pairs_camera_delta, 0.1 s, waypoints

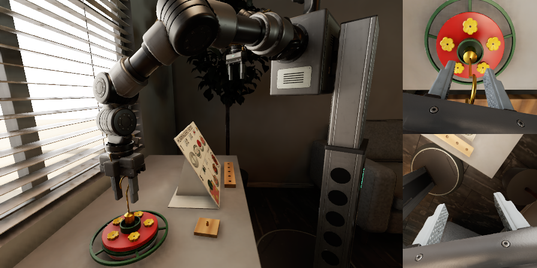R 188 -307 1017, 4 98 21, -61 -14 78, 70. L -206 171 519, 3 98 21, 94 4 -34, 43. Base. Camera 410, -3 -98 -20

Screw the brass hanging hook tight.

R: position x=+1 y=+0 z=+1 rotation rx=-0.3 ry=+0.0 rz=+0.4 | L: position x=+0 y=-1 z=+0 rotation rx=+0.1 ry=-0.1 rz=+0.1 grip=+8 | base forward=+0 left=+0 turn_left=+0.0
